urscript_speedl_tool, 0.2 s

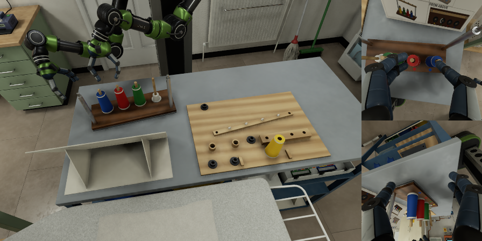R -570 718 757, 42 91 -6, 12 0 99, 110, tips 0 -65 146, 12 62 147, -12 63 147. L -332 602 695, 11 87 -48, -97 0 -23, 56, tips 0 37 145, 12 -36 146, -12 -36 147. Base. Camera 813, -3 80 60, 100 4 0

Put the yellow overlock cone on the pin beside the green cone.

speedl(in_tool([0.000, 0.000, 0.000, 0.00, 0.00, 0.00]), a=5) # right
rq_move(32) # right
set_thumb([0.000, 0.000, 0.000]) # right
set_index([0.000, 0.000, 0.000]) # right
set_middle([0.000, 0.000, 0.000]) # right
speedl(in_tool([0.001, -0.222, -0.006, 0.07, 0.02, -0.08]), a=5) # left
rq_move(137) # left
set_thumb([0.000, 0.000, 0.000]) # left
set_index([0.000, 0.000, 0.000]) # left
set_middle([0.000, 0.000, 0.000]) # left
set_base([0.000, 0.000, 0.00])
